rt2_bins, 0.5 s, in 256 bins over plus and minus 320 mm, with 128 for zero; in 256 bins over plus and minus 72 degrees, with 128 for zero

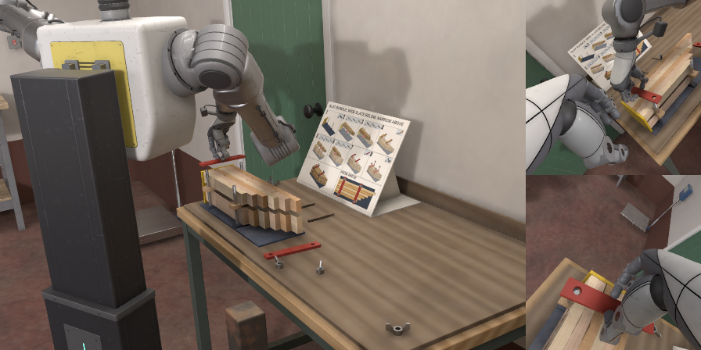R 575 169 168, -11 -15 -98, 50 85 -18, 10, tips 17 31 122, 20 67 123, 7 49 67, -11 47 60. L 522 341 314, -8 -7 -99, -66 75 0, 40, tips 14 -23 135, 24 -79 136, 6 -79 135, -11 -79 132. Base. Camera -906 -996 716, 79 54 -31, 54 -84 -8

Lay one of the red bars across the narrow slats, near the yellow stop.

0 128 127 128 128 128 128 254 128 128 128 128 128 128 128 128 128 128 128 128 128 127 128 128 128 128 156 128 128 128 128 128 128 128 128 128 128 128 128 128 128 128
